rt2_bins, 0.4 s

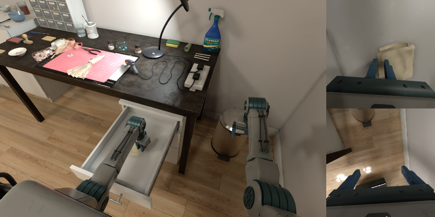R 713 -168 670, -1 -16 -99, -14 -98 16, 110. L 565 330 518, -1 0 -100, 19 98 0, 18. Head 21 46. Camera 130 30 1371, 65 25 -72, 36 -93 0

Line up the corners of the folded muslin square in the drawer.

0 128 128 128 128 128 128 0 140 129 129 128 128 128 212 128 128
